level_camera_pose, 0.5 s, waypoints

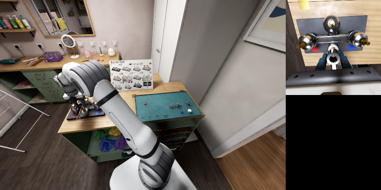R -449 537 468, 1 100 0, 98 -1 19, 37. Base. Head -31 43. Camera 657, 0 68 74, 100 0 0
R388634367501600500598499519037 B500500500 E500500

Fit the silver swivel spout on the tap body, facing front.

R388638367501600499598499519029 E501500
